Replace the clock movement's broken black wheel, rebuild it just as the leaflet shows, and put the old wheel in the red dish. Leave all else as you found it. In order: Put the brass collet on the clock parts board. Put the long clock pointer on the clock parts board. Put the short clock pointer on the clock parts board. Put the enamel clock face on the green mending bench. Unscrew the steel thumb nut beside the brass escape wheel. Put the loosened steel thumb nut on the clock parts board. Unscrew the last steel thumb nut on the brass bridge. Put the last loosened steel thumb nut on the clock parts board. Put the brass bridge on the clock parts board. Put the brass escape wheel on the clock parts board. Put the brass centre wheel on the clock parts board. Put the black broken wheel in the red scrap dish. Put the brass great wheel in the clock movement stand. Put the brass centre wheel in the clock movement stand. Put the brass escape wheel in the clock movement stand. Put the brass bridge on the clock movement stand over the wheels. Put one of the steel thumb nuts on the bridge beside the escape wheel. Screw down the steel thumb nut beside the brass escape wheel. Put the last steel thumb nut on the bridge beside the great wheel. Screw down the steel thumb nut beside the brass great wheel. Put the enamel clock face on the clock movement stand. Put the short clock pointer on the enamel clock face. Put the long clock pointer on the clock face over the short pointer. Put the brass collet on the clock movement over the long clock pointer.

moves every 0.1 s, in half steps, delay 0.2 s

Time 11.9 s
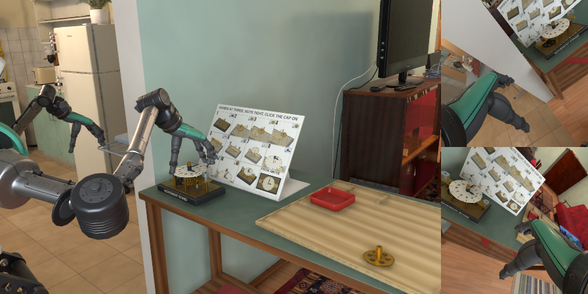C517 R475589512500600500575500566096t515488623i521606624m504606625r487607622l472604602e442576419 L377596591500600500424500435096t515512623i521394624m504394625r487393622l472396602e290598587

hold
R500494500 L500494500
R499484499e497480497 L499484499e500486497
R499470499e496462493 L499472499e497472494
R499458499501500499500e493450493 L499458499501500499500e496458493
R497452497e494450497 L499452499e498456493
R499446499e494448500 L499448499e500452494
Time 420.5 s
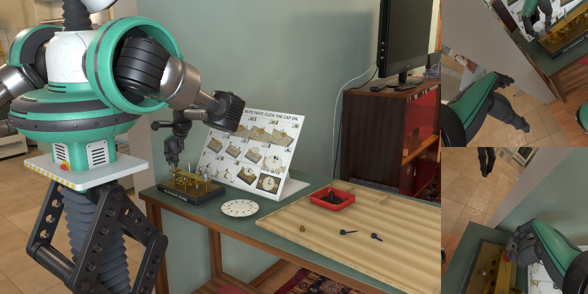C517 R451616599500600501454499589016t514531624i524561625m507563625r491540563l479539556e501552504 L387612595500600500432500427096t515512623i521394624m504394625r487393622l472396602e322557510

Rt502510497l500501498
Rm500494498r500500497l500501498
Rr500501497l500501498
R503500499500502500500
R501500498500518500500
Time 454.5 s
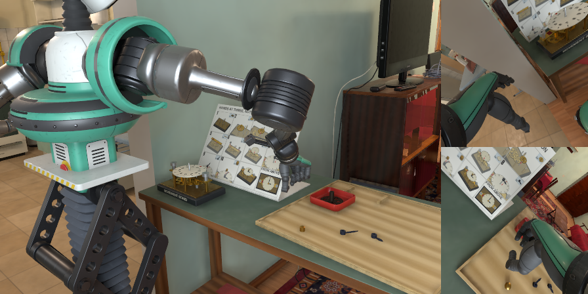C517 R549617524500600503552497585014t517526606i517566608m506544574r490540565l479539559e527532426 L388611595500600500432500427096t515512623i521394624m504394625r487393622l472396602e322557510

R587510436499504502500
R587510436499506502500
R588510437498506499500
R586510438498504499500
R586510438500504500500
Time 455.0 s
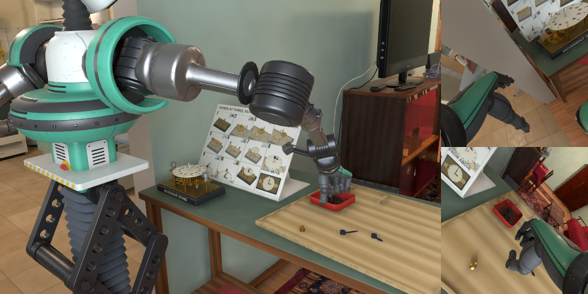C517 R573620506500600502556498583014t517526606i517567608m506543575r490540566l479539560e526528421 L388612595500600500432500427096t515512623i521394624m504394625r487393622l472396602e322557510

R585510440500504500500
R573512447498504499500
R553518463
R531522478
R514516492
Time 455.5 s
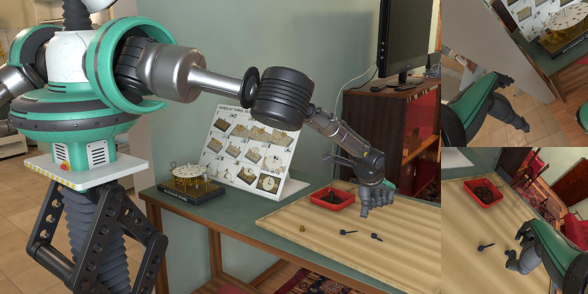C517 R595623491500600501560499580014t517526606i517567608m506543575r490540566l479539560e526531424 L388611595500600500432500427096t515512623i521394624m504394625r487393622l472396602e322557510

R504510498
hold
hold
hold
hold
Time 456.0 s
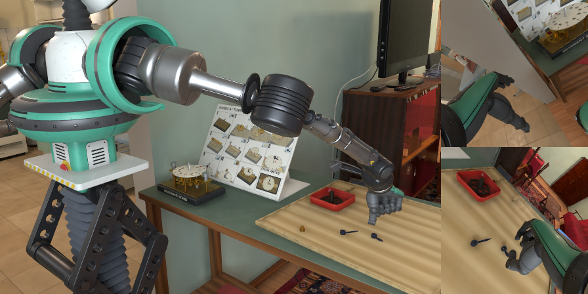C517 R598627489501600501560499580014t517526606i517567608m506543575r490540566l479539560e527535427 L388612595500600500432500427096t515512623i521394624m504394625r487393622l472396602e322557510

hold
R499516502500502500500
R499532502
R498542503
R500544500
R499540502
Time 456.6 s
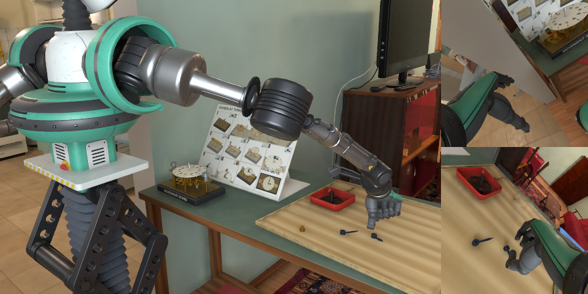C517 R598631489500600501560499580014t517526606i517567608m506543575r490540566l479539560e527537428 L387612595500600500432500427096t515512623i521394624m504394625r487393622l472396602e322557510

R499530502t500503500i500497500
R500516500t500505500i500495500
R501506498
R500502500t500503500i500495500
R500500500500502500500i500495500
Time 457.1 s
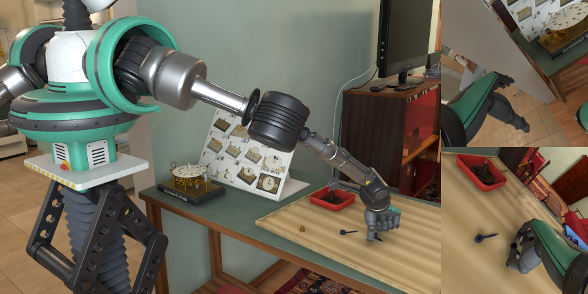C517 R598639489500600501561499580009t517530606i518564608m506543575r490540566l479539560e526543433 L388612595500600500432500427096t515512623i521394624m504394625r487393622l472396602e322557510

R500500500t500502500i501495500
Rt500502500i501495500
Ri500497500
Rt500501499i500498499m500500499r500500499l500500499
R500498500t501503498i501497497m500500497r500500497l501500497
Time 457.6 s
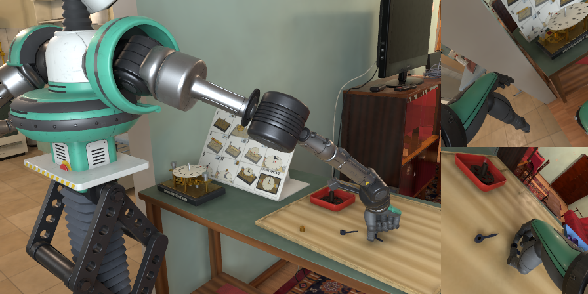C517 R598639489500600501561499579003t517532607i519558608m506543575r490540566l479539560e526543433 L388612595500600500432500427096t515512623i521394624m504394625r487393622l472396602e322557510

R500494500
R500486500t501504498i501495498m500500497r500500497l501501497e505484496
R500480500t500503499m500500497r500500497l501500497e505480491
R500478500m500500497r500500497l500500498e505482491
R498484499m500500497r500500497l500500498
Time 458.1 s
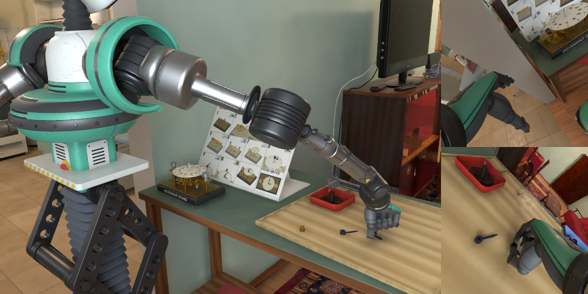C517 R598637490501600501561499579002t518533606i519558608m506543571r490540563l479539556e526542432 L388611595500600500432500427096t515512623i521394624m504394625r487393622l472396602e322557510

R500490500
R500496500m500500497r500501498l500501498
hold
hold
Rm500501498r499501499l500501499
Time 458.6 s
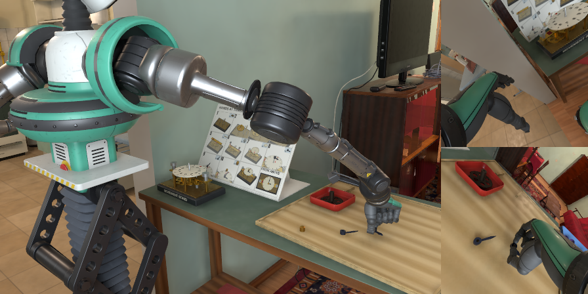C517 R598635489501600501561499579002t518533607i519558608m506544566r490540559l479540553e527539431 L388612595500600500432500427096t515512623i521394624m504394625r487393622l472396602e322557510

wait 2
R481496512500498500500t500505497i501494496r500501499
R462492527t500506497i501493496m500500499
R442486541500498500500r500501498l500501499
R427484551500496500500
R422484557r500501499
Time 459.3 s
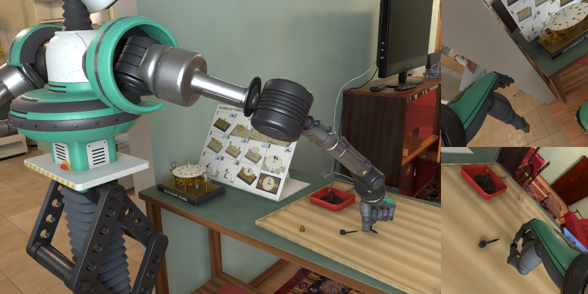C517 R594634492501600501560499580003t518533606i519558608m506545564r490542557l478541552e527537429 L388611595500600500432500427096t515512623i521394624m504394625r487393622l472396602e322557510

R423484555500498500500
R423484555500496500500
R420484560
R416482563500496500500
R416482563500496500500
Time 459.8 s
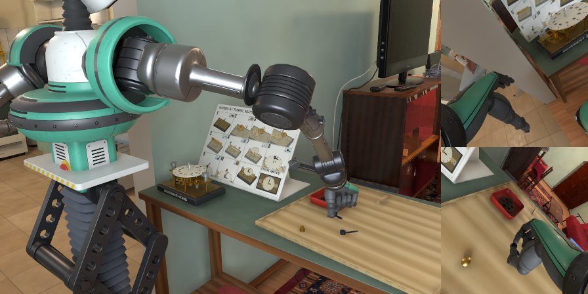C517 R573629507501600501557499582003t518533607i518558608m506545563r490543556l478542551e527531426 L388612595500600500432500427096t515512623i521394624m504394625r487393622l472396602e322557510

R416482563500496500500e505508516
R414482562500496500500e507508525
R416480563500494500500
R416482563499494502500
R414484562
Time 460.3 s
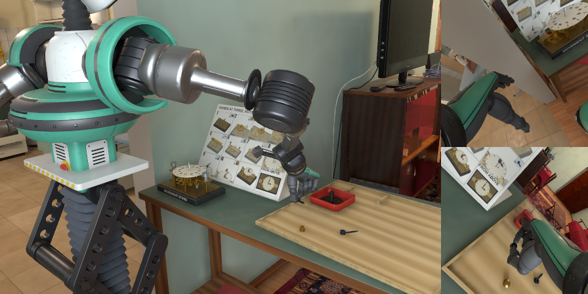C517 R550624524501600501554498584003t518533607i518558608m506545563r490543556l478542551e528534429 L388612595500600500432500427096t515512623i521394624m504394625r487393622l472396602e322557510

R413482561500496500500
R414480562500494500500e505520551
R416482563500494500500e505520560
R416482563500496500500e500522564
R414482562500496500500e496524569
